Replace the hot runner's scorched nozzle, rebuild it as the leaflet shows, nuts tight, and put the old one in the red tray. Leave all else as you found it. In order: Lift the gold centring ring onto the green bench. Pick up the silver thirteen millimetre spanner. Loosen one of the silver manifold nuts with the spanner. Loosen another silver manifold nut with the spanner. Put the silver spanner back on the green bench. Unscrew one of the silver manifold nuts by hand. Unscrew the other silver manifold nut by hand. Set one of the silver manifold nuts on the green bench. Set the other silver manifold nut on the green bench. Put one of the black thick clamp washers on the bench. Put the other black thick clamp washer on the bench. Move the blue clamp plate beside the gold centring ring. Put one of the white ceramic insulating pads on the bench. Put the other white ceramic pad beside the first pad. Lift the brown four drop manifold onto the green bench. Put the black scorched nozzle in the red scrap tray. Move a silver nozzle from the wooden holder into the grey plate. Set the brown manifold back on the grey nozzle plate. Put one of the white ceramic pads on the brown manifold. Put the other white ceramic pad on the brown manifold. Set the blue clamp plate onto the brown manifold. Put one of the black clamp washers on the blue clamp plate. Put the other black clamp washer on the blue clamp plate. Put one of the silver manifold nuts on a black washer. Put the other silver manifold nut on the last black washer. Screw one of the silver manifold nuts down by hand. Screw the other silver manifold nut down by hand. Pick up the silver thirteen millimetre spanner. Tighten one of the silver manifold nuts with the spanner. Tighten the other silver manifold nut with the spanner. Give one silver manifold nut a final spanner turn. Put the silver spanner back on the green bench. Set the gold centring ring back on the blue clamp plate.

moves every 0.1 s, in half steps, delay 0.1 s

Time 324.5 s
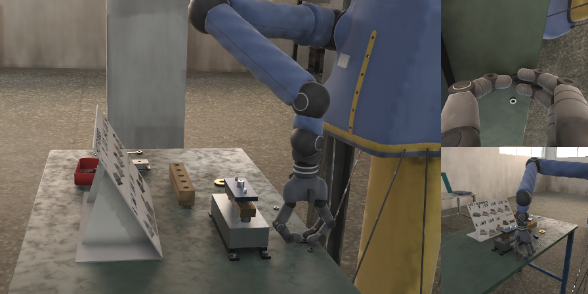C517 R564650559507600501598493520009t500483658i515514660m485515660e499517635

Rt500501498i500498498m500498498
Rt500503498i500497498m500498498
Ri500498498
R501500502t500503499
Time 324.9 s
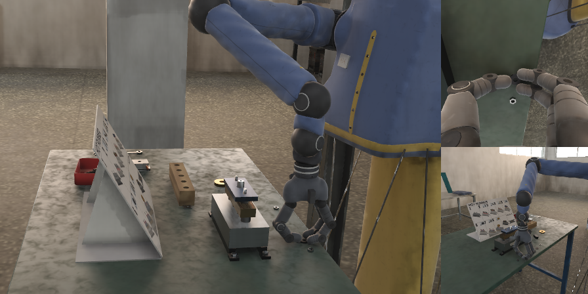C517 R564651559506600501598493520009t500483658i515514660m485514660e499517635

hold
hold
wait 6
R503496500
R503490500
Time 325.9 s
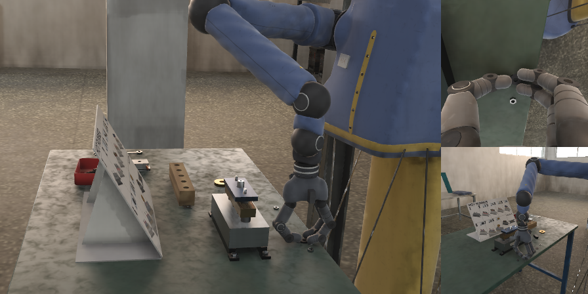C517 R564651559506600501598493520009t500483658i515514660m485514660e499517635

R501482502
R501478502
R501480502
R502482499
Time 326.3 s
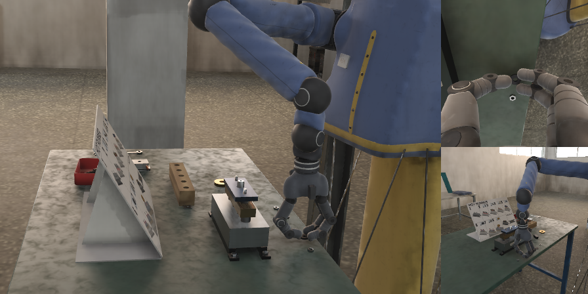C517 R564647559507600501598493520009t500483658i515514660m485514660e499515635

hold
hold
hold
R501498502
R501494502
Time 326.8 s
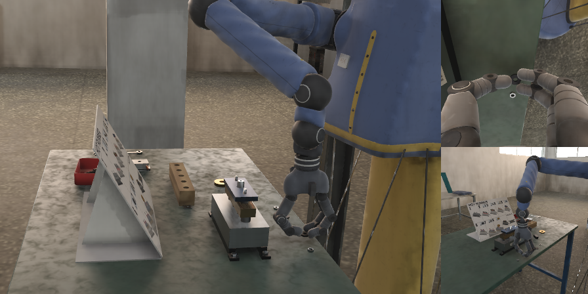C517 R564646559507600501598493520009t500483658i515514660m485514660e499514635

R501478502
R497458500
R483428498e493448520
R469408496e490432530
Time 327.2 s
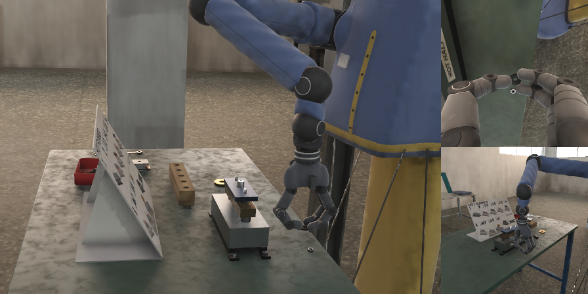C517 R563640559507600501598493520009t500483658i515514660m485514660e498511637

R450398493
R433404491
R418412487
R412426486
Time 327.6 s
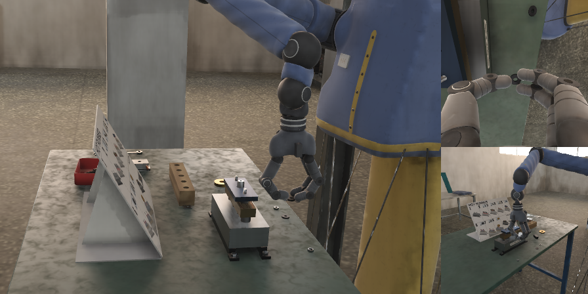C517 R553622558506600501598494520009t500483658i515514660m485514660e496497644

R404440485
R398456484e490470530
R415488487e492490516
R441514492e494508505
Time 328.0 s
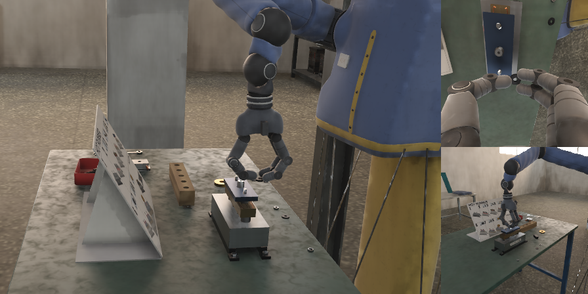C517 R530609555507600501598493520009t500483658i515514660m485514660e493489652

R471524495
R493518498
R503510500
hold
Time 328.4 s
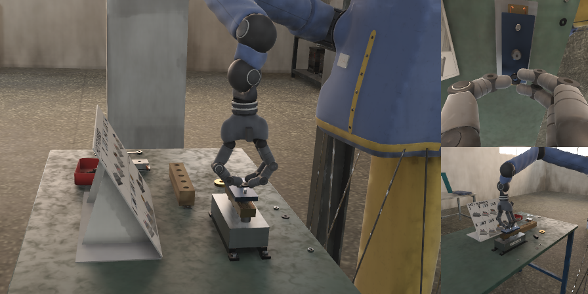C517 R524614554507600501598493520009t500483658i515514660m485514660e492490652

hold
hold
R502500499
R502504496
R503506498
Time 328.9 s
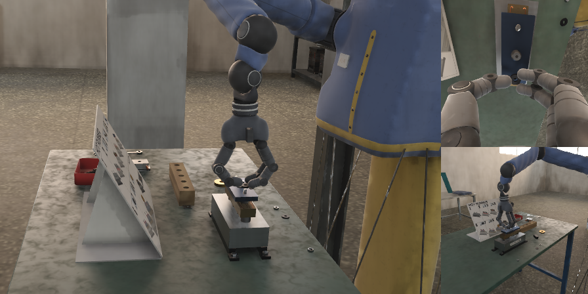C517 R524614554507600501598493520009t500483658i515514660m485514660e492491652

R503506500
R503506500
R503506500
R503510500
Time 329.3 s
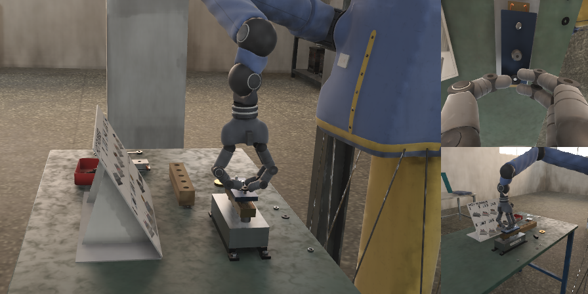C517 R524616554507600501598493520009t500483658i515514660m485514660e492492652

R502514499
R502510499
Rt500503499i500497500m500496498
hold
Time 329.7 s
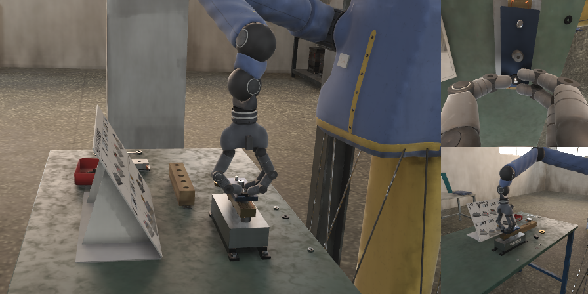C517 R524618554507600501598493520009t500483658i515514660m485515660e492494651

hold
R503500500t500502499i500498499m500498499
Rt500500499i500500499m500501500
Rt500498500i500502499m500502500
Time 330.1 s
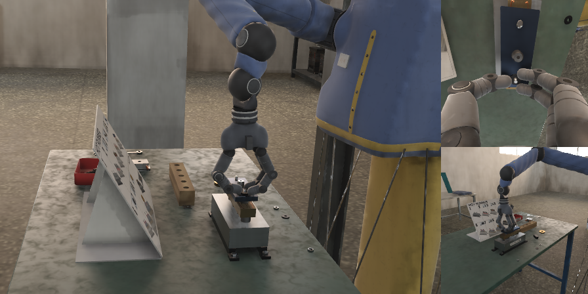C517 R524618554507600501598493520008t500483658i515514660m485514660e492494651

Rt500497500i500503500m500503500
Rt500495501i500505500m500504500
Rt500493501i500506500m500506500
Rt500493502i500505500
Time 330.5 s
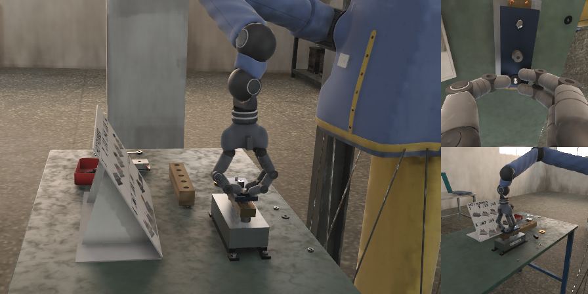C517 R524618554507600501598493520013t500481657i515517660m485517660e492494651

Rt500494502
hold
hold
Rt500497502
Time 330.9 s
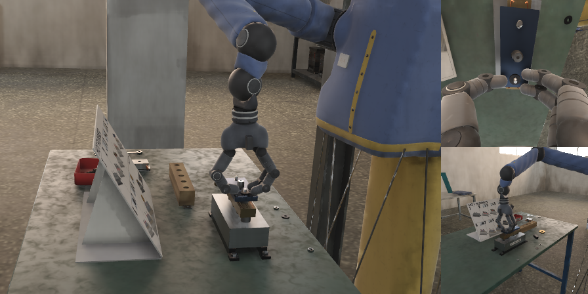C517 R524618554506600501598493520024t500475658i515522660m485522660e492494651

hold
hold
R503484500t500498502
R505468504t500499501
R518456521t500503499i500498499m500498499
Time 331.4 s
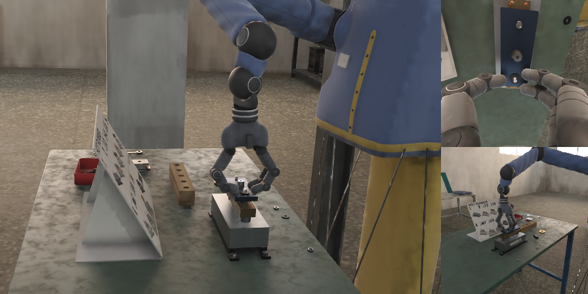C517 R525616554506600501598493520026t500473659i515522660m485522660e492493651

R535456543t500507497i500496498m500496498
R553470567t500503499i500499500m500499500e481480542
R565490586t500503499i500498500m500498500e477490545
R569514591t500499501i500502501m500502501e475508539
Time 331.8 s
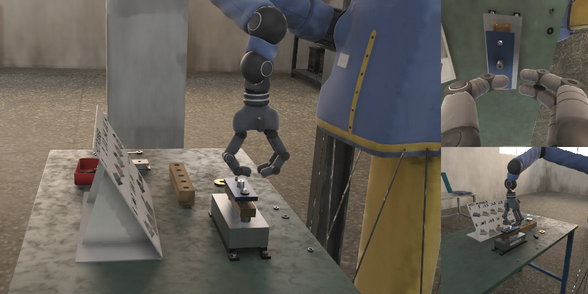C517 R533609564506600501598494520019t500478658i515519659m485520659e490488658

R569528588m500501501e476520531
R567544582e477532522
R561556577e478540517
R556572571e481554504
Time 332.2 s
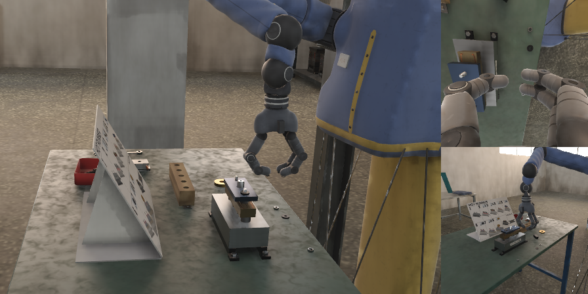C517 R547616582506600500598494520021t500478658i515521660m485521660e485490665

R549584558e484562495
R538594544e486570491
R526596531e489576488
R515578516e491562492
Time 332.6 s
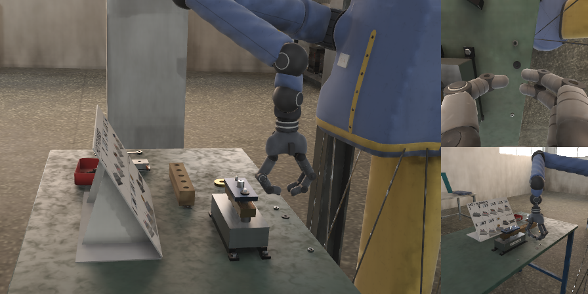C517 R555632593506600501598494520021t500478658i515521660m485521660e482502664

R509554508e495546494
R504526502e498524497
Re497508502
hold
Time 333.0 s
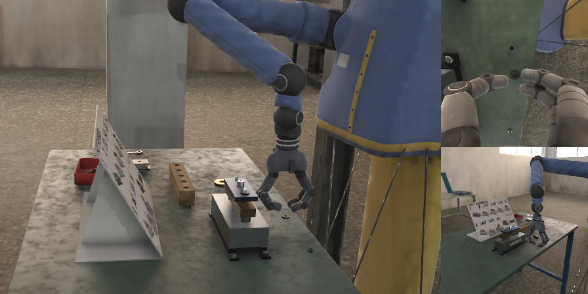C517 R557645595507600501598493520021t500478658i515521660m485521660e482512662

hold
hold
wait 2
R503500498
hold
